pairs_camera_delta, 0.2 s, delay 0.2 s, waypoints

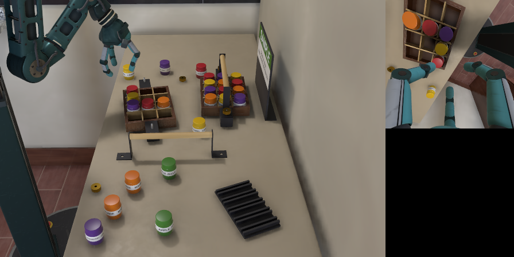R -244 -202 1359, 0 80 59, -100 -2 3, 66, tips 0 -41 152, 36 21 152, -35 20 152. Base. Camera 1632, -1 -81 -59

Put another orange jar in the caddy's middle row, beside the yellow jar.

position x=+52 y=+52 z=-72 rotation rx=-0.4 ry=+11.6 rz=+7.8 grip=-1 thumb thumb_x=+0 thumb_y=+1 thumb_z=+0 index index_x=+0 index_y=+0 index_z=+0 middle middle_x=+0 middle_y=+0 middle_z=+0 | base forward=+0 left=+0 turn_left=+0.0
